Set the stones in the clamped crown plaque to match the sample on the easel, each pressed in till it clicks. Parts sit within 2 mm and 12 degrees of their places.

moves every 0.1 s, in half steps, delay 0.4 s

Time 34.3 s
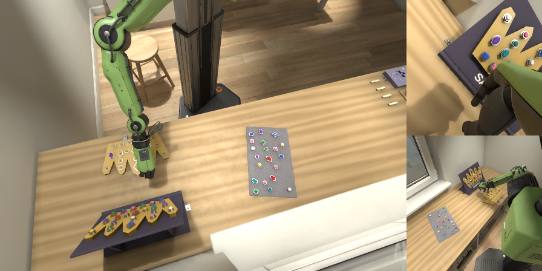C565 R450705302478595479536488408015t515526624i515568625m506543574r490540566e429613385

R605506523498496494500
R606508527501496494500
R606506530501496494500
R606504530502494496500
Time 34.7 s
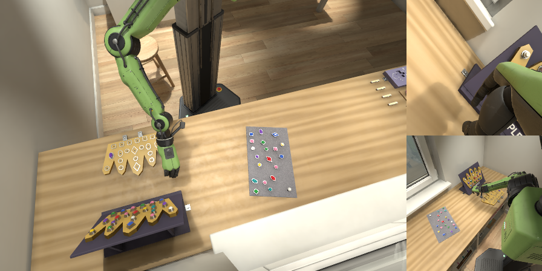C565 R473706305482595475539484410015t515526624i515568625m506543574r490540566e434624389

R604502531504494495500
R603500534505496494500
R605500535506496495500
R603500537508494494500
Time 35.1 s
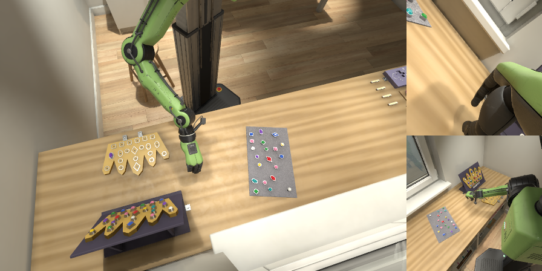C565 R493707309486596476541483410015t515526624i515568625m506543574r490540566e444638394

R604500538509494496500
R604502538511494495500
R605502540512494496500
R599504542514492495500
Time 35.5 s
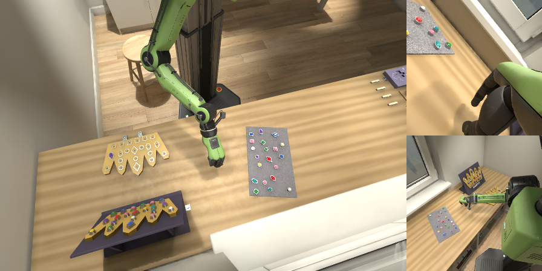C565 R515707316490597479544485411015t515526624i515568625m506543574r490540566e458649399

R590506543514492495500
R578508540513492498500
R561508530512494499500
R544506520509496499500
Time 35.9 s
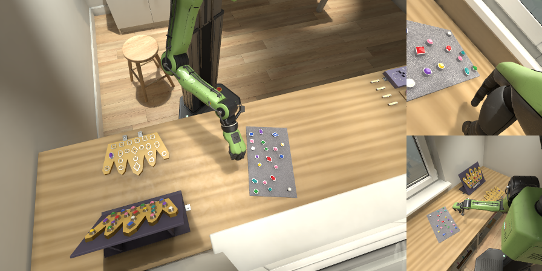C565 R537708324494599487548491413015t515526624i515568625m506543574r490540566e476657403

R525504511
hold
hold
hold
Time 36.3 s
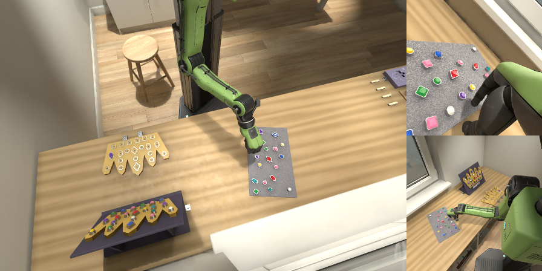C565 R553709332496600496552498415015t515526624i515568625m506543574r490540566e488659406

R505514504502500499500
R509528506
R507530503502498499500
R500526500t500502500i499498500
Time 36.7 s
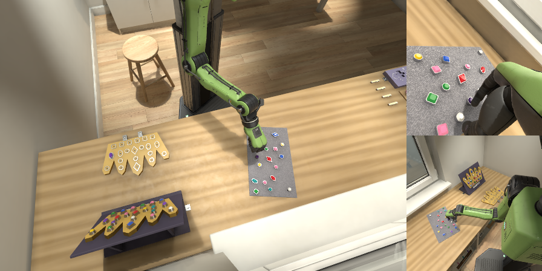C565 R554709333496600496552499415015t515526624i515568625m506543574r490540566e489660406

R500518500t500504499i500497499
R500512500t500501500i500498500
Rt500503500i500497500
Rt501506499i501494499m500500498r500500498
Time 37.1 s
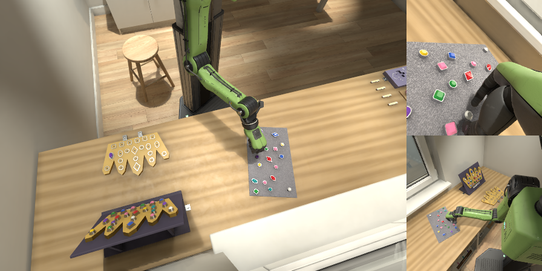C565 R555715333497600497553499415014t515526624i515568625m506543574r490540566e491660406

Rt500504500i500496500m500501500r500501500
Rt500503501r500500501
Ri500499501r500500501
Rt500503500i500497500m500500501
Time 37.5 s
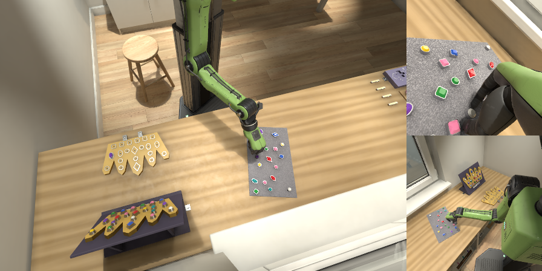C565 R555717333497600498553499415008t515530624i516564625m506543573r490540566e491660406

R500502500t500506500i500496500
Rt500504499i500498499
Rt501508498i501494498m500500498r500500498
Rt501511496i502490497m500500497r500500497
Rm500500497r500500497
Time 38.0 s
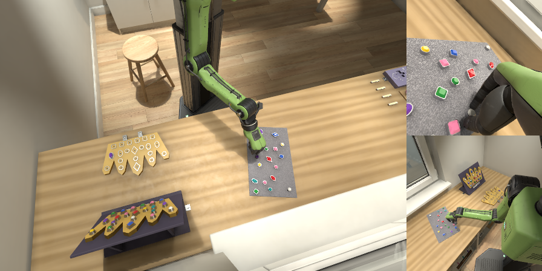C565 R555716333497600497553499415004t515534625i515562626m506544574r490540566e491660406

Ri501490497m500500497r500500497
Rm500500497r500500497
R500498500m500500497r500500497
R500484500m500500497r500500497
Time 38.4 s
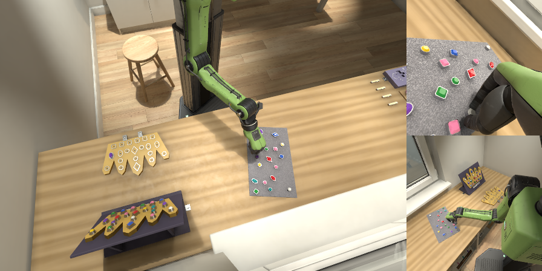C565 R555717333497600498553499415003t515535624i516561625m506544572r490540563e491660406

R494466499497502500500
R468460493495508496500m500500497r500501497
R439464487491514494500
R417476484491516494500m500500497
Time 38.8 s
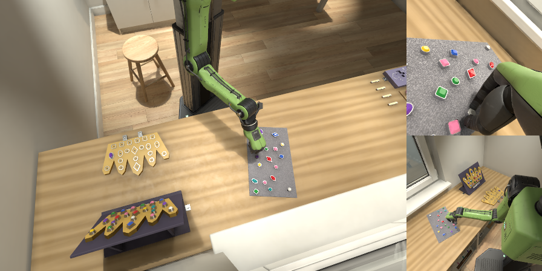C565 R555714333497600497553499415003t515535624i515561625m507544568r490540559e491660407

R405486482490516497500m500500497r500501499
R402496480492514499500
R403500482493514500500
R401500483496512501500
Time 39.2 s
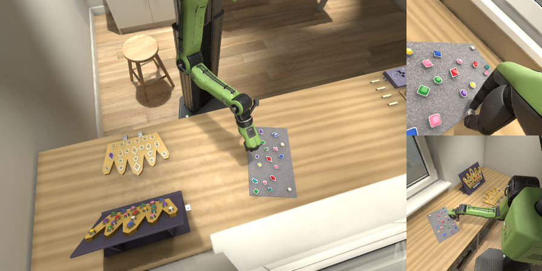C565 R542708331500600491544492411003t515535624i515561625m507544564r490541557e478658406

R401500483496512501500
R400502481496512501500
R400500478497512502500
R400498478498510501500
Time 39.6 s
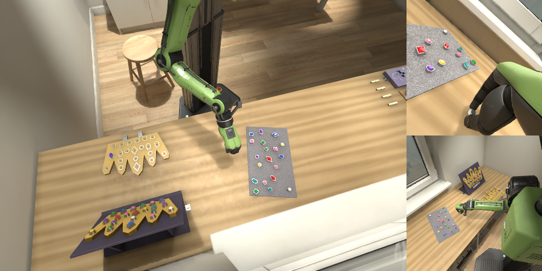C565 R521708327499599487535488407003t515535624i515561625m507544563r490542556e459651404

R402496480500510503500
R403494482500510503500
R405494482501510502500
R405494482502510503500
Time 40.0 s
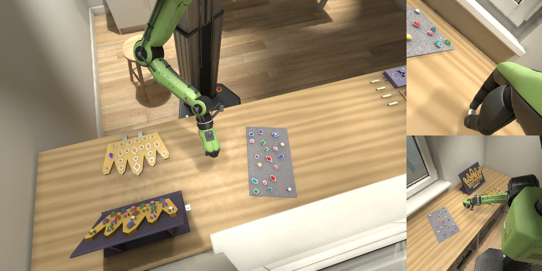C565 R499708323498599485528487405003t515535624i515561625m507544563r490542556e442639399

R407494481502510503500
R404494480504510502500
R403494482505512504500
R403496486505512504500
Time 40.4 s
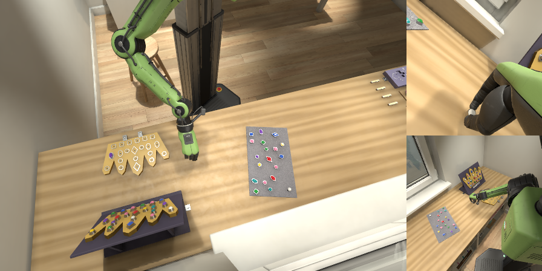C565 R481707319495599487522488403003t515535624i515561625m507544563r490542556e431623393

R406498489507512503500
R404500493507512503500
R403500499508512501500
R405502505508512501500
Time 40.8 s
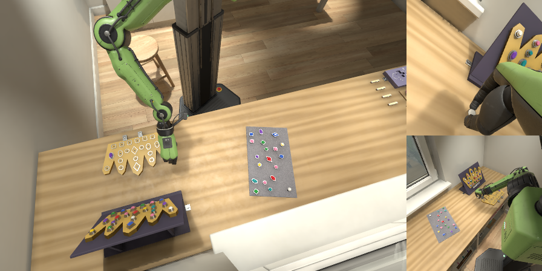C565 R461706316493599491514492401003t515535624i515561625m507544563r490542556e426609386

R405502509508514501500
R411504517508514501500
R419504521509512499500
R439506522506510498500
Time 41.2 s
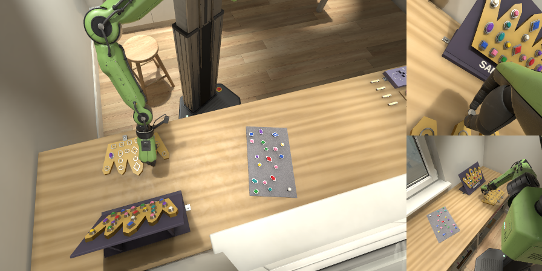C565 R440706315491600498506498400003t515535624i515561625m507544563r490542556e425600382

R458504518504508499500
R479502512
hold
hold
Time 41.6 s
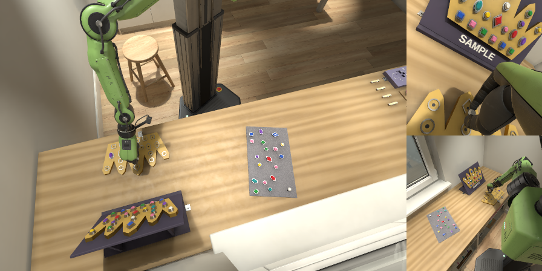C565 R424707319492600504497504400003t515535624i515561625m507544563r490542556e424598383

hold
hold
R506510501498498497500
R510520500494498495500
R508524501494498495500
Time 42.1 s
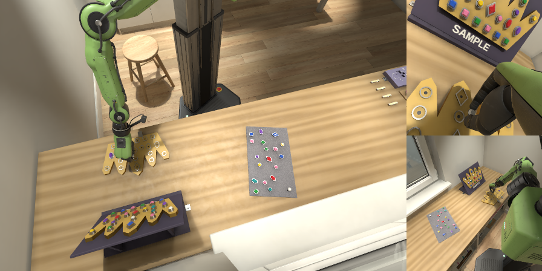C565 R421708321492600506495505400003t515535624i515561625m507544563r490542556e424598383

R503520500495498496500
R500516500496498498500
R500514500
R501510502497500500500
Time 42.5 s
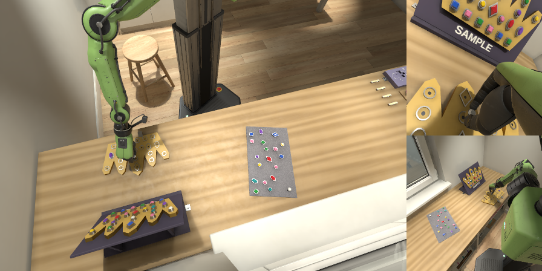C565 R422711321495600502496502400003t515535624i515561625m507544563r490542556e423603387

R500508500
R500506500
R500506500497500500500
hold
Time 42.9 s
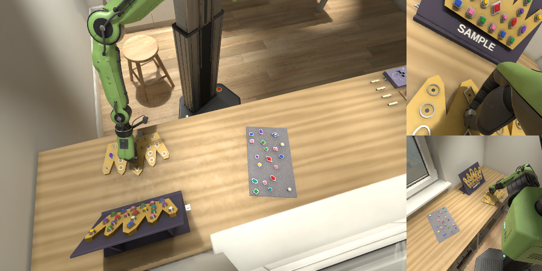C565 R422714321496600500497500400003t515535624i515561625m507544563r490542556e424608390

hold
R500504500500500500500
hold
R500500500t500508498i501493498m500501500r500501500
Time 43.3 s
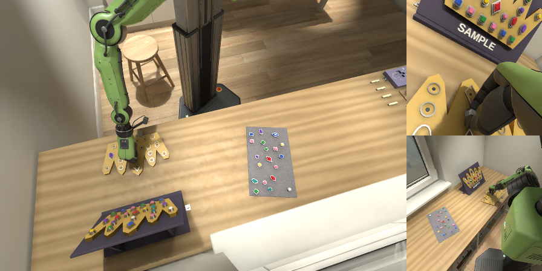C565 R422715321496600499497499400003t515535624i515561625m507544563r490542556e424610391

R500490500503500500500t500503499i500497499m500501500
R502476496504500502500t500499500i500501500m500499500r500499500
R516464481501498502500t500498500i500502500m500499500r500499500
R534462465498496501500t500493500i500505500m500499502r500499502
R560468454493494500500r500499505
R581476451489492498500t500495500i499503500m500499506r500498506
R594484459486492495500t500496500i499503500r500499506
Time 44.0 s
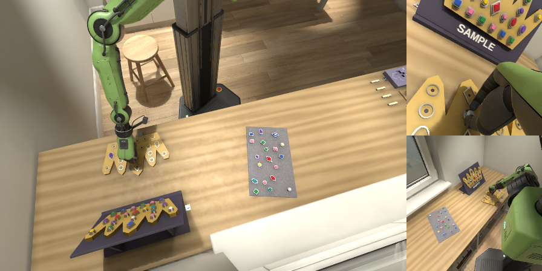C565 R423712320495600501497501400002t515535624i516560625m507544563r490542556e424604387

R601492469485494493500r500500505
R605498478485494493500i500501500m499502504r500500503
R607500484488494494500m499501504
R605500485488496494500m500501504r500500501
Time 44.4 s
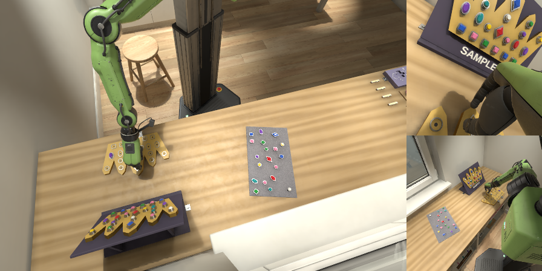C565 R439705309497600494503494400012t515528624i515566625m507543568r490540562e426603383

R604502487490496493500
R604506487491496494500m500500502
R604508487493496493500
R605506485494496495500
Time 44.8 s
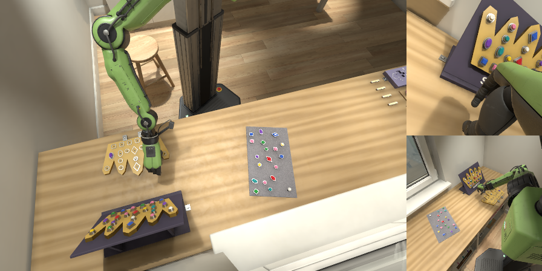C565 R459705306501599486506485401014t515526624i515568625m506544572r490540565e429614386

R605504485496498495500
R605504485496498495500
R605502485499496496500
R605502485
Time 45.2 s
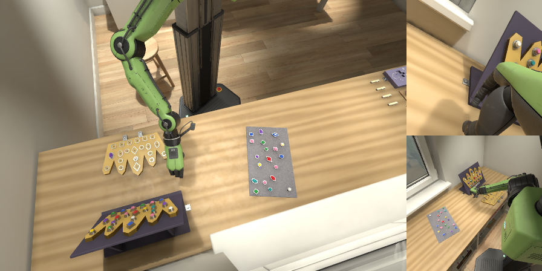C565 R481706303506598479507479402014t515526624i515568625m506543574r490540566e439630389

R605502485503496498500
R607502484503496498500
R606500483506496498500
R607500484507496500500
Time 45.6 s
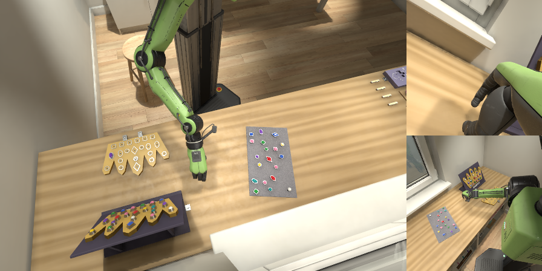C565 R503707299509597478509477403014t515526624i515568625m506543574r490540566e456644390

R607500487510494500500
R608500489511494502500
R607502487514494502500
R599506490515494504500
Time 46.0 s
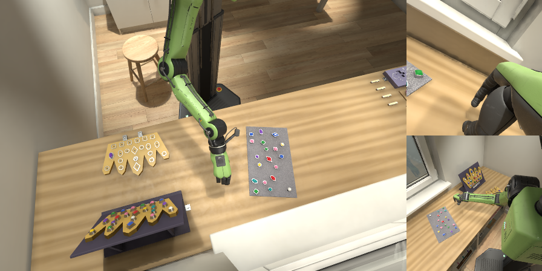C565 R526707296511598482511481402014t515526624i515568625m506543574r490540566e477650386

R587508494515492504500
R566506499512494503500
R546502502508496501500
R522502504506498501500
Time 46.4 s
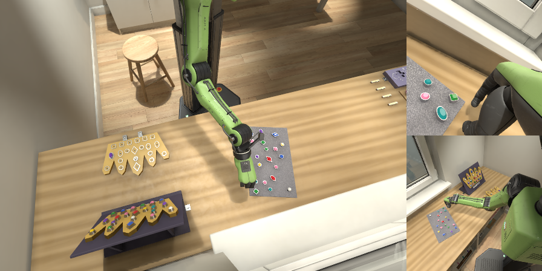C565 R551708293510599493516492402014t515526624i515568625m506543574r490540566e500648380

hold
R500500500
hold
R502502499
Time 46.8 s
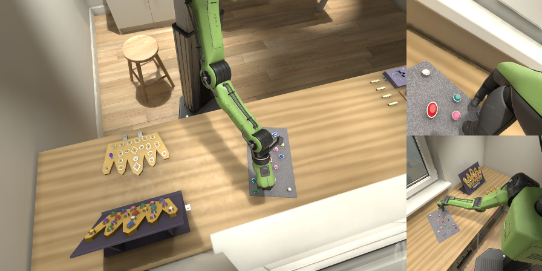C565 R561709293508600500520499402014t515526624i515568625m506543574r490540566e511644376

R507514503
R512526503500498497500
R510530503
R503526500
R500518500
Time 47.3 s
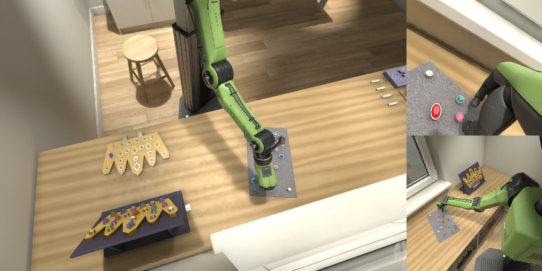C565 R562710293508600501520499402014t515526624i515568625m506543574r490540566e512643376

R500512500500500500500
R500506500
hold
hold
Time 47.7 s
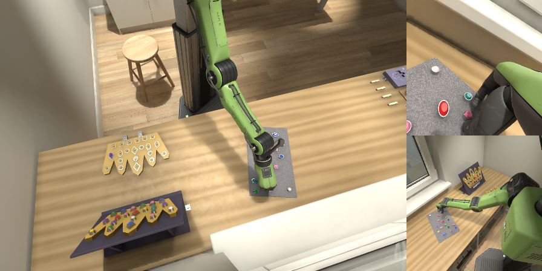C565 R563716294509600502521500402014t515526624i515568625m506543574r490540566e515641375

Rt500503500i500497500
Rt500504500i500496500
hold
Rt500504500i500496500
Ri500496500
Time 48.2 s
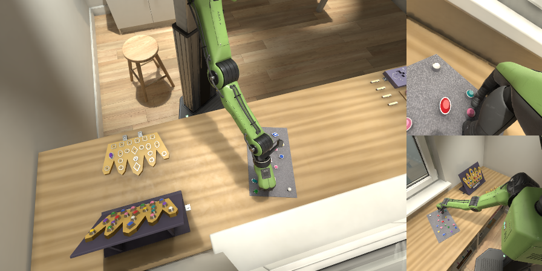C565 R563717294510600502521500402014t515526624i515567625m506543574r490540566e515641374

Rt500503500i500496500
Rt500503500i501496500
Rt500504500i500497500
Rt500503499i500497499
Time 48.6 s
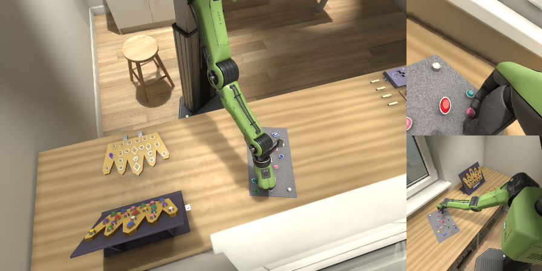C565 R563717294510600502521500402007t515531624i515563625m506543574r490540566e515641374

Rt501507498i501493498m500500497r500500497
Rt501509497i502490497
Rm500500497r500500497
Rt501509498i502490497m500500497r500500497
R501498502t500505499i500495498m500500497
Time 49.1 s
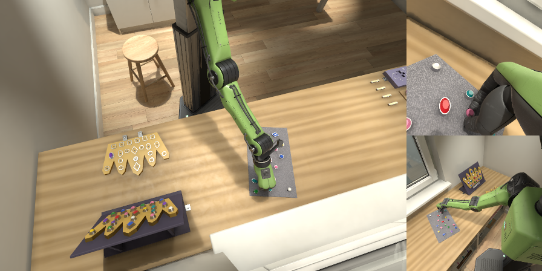C565 R563717294510600502521500402004t515533624i515560626m506544574r490540566e515641374

R501488502t500504499i500496499m500500497r500500497
R500474500499502498500m500500497r500501498
R488466497492504496500
R469464495484504492500m500500499r500501500
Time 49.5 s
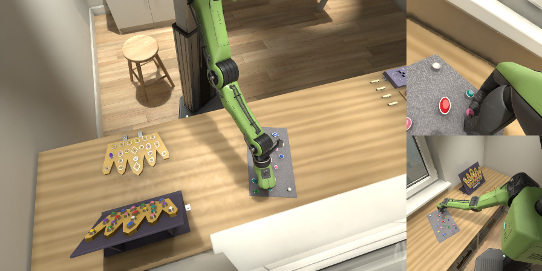C565 R563717294510600502521500402004t515533624i516559625m506544569r490540561e515641374

R442470498479506488500m500500501
R418478500477506485500t501506498i501494498m500500501
R405488505478506486500t501507498i501493498m500500499r500500499
R403494509481502487500t501508498i501492497m500500498r500501498
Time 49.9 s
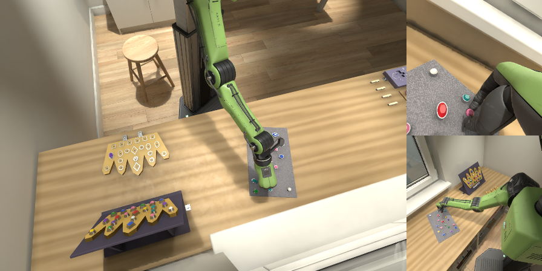C565 R561711293512599498519496402004t515533624i516560626m506544567r490541559e508646378

R403498509485502489500t501509498i501491497m500500497r500501498
R401500507486500491500t501510497i502490497r500501498
R400500508489498491500t501507498i501494498m500501498
R399500511491498491500t500504499i500496499m500501500r500499500
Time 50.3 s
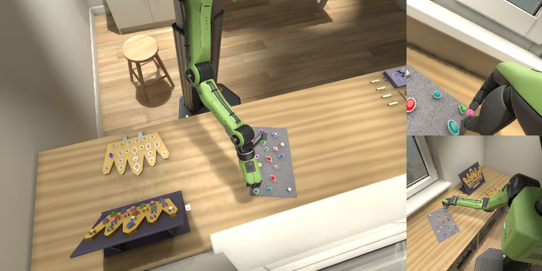C565 R544707293520596481514478403004t515533624i516560625m506544567r490542559e485651386

R399500511495498494500i500496499m500500502r500499502
R401500510498496494500
R403500509499496496500m500499502r500500502
R401500507500494497500
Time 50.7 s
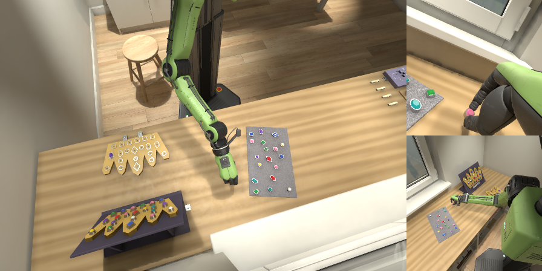C565 R524706295527592472513468406004t515533624i516560625m507545564r490543557e464648389

R400500508502494496500
R401498510505494496500
R404494510506494498500
R405494509507494500500
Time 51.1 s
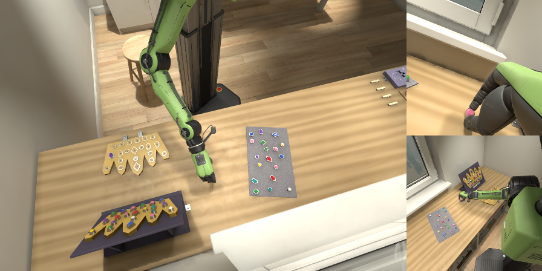C565 R500706297532591472515466407004t515533624i516560626m507544566r490542559e448638390

R405494512508496501500
R403494513510498503500
R403496516511498505500t501504499m500500501
R406498521511498505500
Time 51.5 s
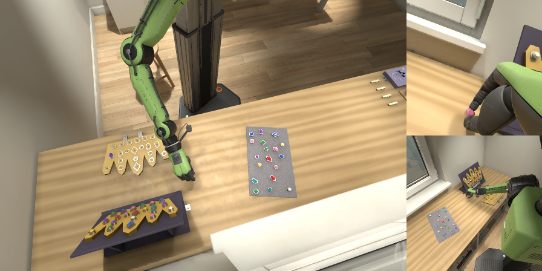C565 R482705299535591477518469407004t515533624i516560626m507544567r490542559e437627388

R412500524511498505500r500499501
R416502527509500506500
R417502528510500507500
R422500529510502507500
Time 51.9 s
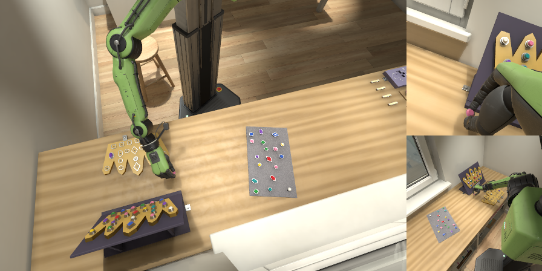C565 R459705303533593486521478405004t515533624i516560626m507544567r490542559e431618387

R425500530510502507500
R427502533507502507500
R429502534507500507500
R429502539509502509500
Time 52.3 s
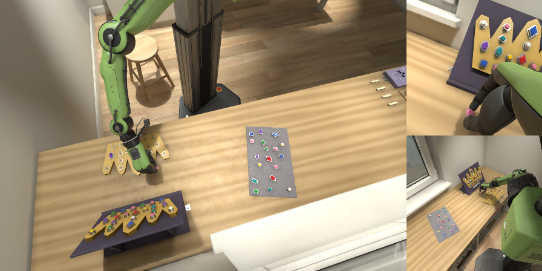C565 R443705308529595492522485404004t516533624i516560626m507544567r490541560e428613387

R431500540509502509500
R433502541509502509500
R437504543509504509500
R444506543507504510500
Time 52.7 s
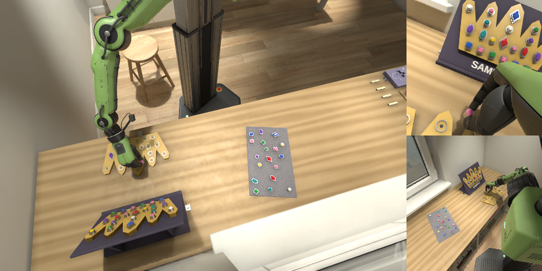C565 R428706316525597497521492403004t516533624i516560626m507544567r490541560e426611388

R457508536506504508500
R470506527504502505500
R485504513
R496502505501500502500
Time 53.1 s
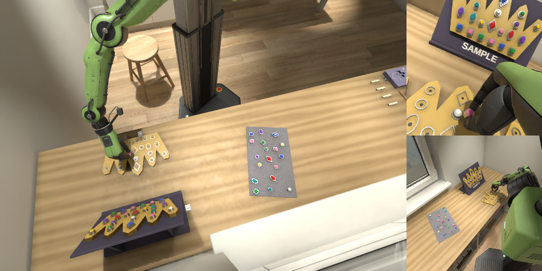C565 R412707326518598504519500402004t516533624i516560626m507544567r490541560e424610391

hold
hold
R510508500498498501500
R517518503498498504500
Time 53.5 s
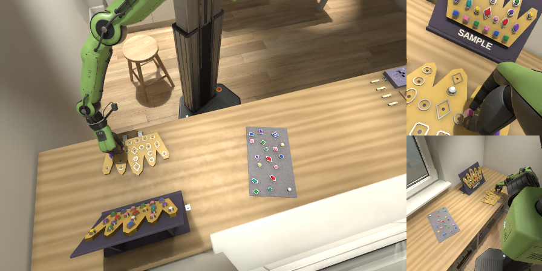C565 R408708329515599505518502402004t516533624i516560626m507544567r490541560e424611393

R514522502496500505500
R507518500496502505500
R503516500496502505500
R501514502
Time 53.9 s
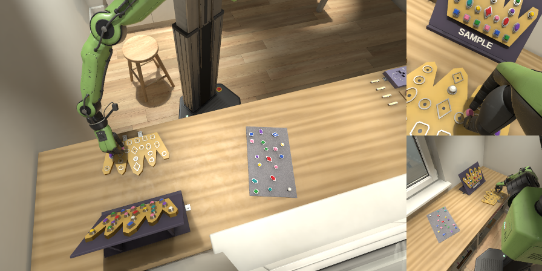C565 R409710330514599505519502402004t516533624i516560626m507544567r490541560e424611393

R501510502497502502500
R500508500
R500506503500502503500
R500506503
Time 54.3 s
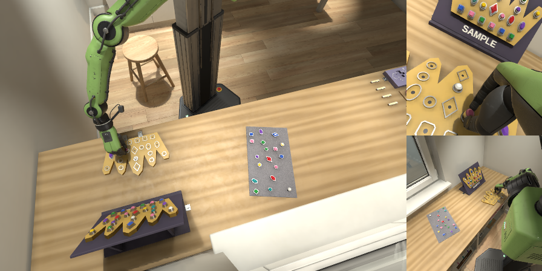C565 R410713330511599502518500402004t516533624i516560626m507544567r490541560e424614394

R501504502498500501500
Rt499505498i501494498
Rt499506498i501493498m500500499r500501499
Rt499507498i501492498m500501498r500501498
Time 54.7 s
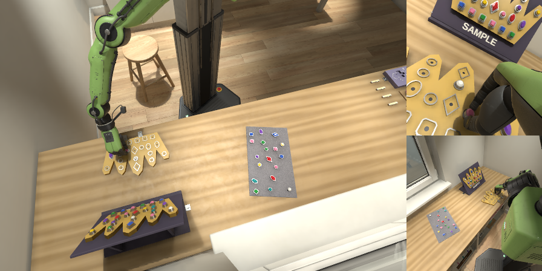C565 R410714330509600501517500401004t516533624i516560626m507544567r490541560e425615395

R501498502t500506499i501494499
R498486501502498496500t500502500i500498500m500500501r500499500
R499474496504494492500t500499500i500501500r500499502
R512466479503490493500t501497500i500502499
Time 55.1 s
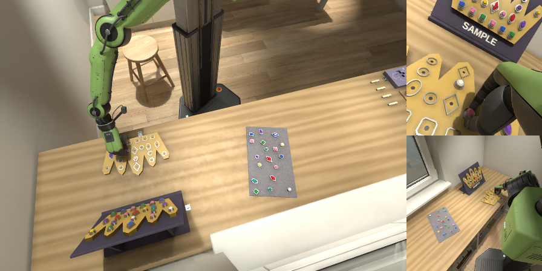C565 R410715330509600500517499401004t515533624i516560625m507544566r490542559e425615395

R528466460496486498500t500495500i499506500m500500502r500500503
R547472446491484501500t500496500m500499504r500499504
R559480442487484502500t500496500i500504500r500499504
R568486444484484502500t500490500i500509500m499499503
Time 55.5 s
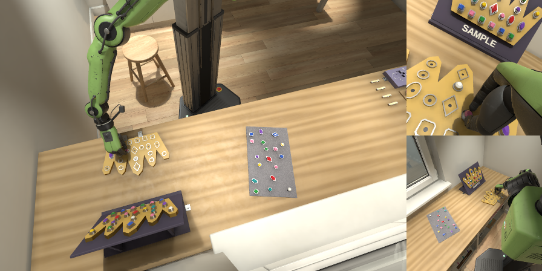C565 R410711329512599502519500402003t515534624i516560626m507544567r490541560e424612393

R571492448484486502500m499500502r500500502
R575496453484490502500m500500502
R578498458484490502500m500501502
R582498463484490502500
